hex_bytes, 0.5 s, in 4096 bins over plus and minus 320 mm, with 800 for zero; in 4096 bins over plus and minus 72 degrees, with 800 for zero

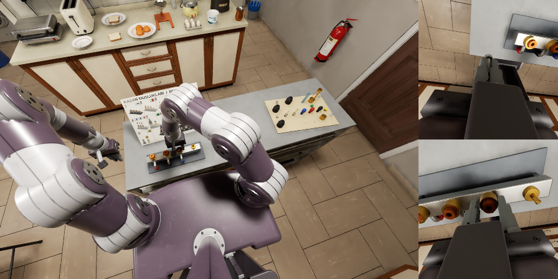R -168 787 356, 0 100 -1, 96 0 27, 36. L -423 674 258, 1 100 0, 96 -1 26, 7. Base. Camera 1714, 0 89 46, 100 0 0

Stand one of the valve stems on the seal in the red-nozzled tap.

8008057B1800800800A39800800800800800800F38800800800
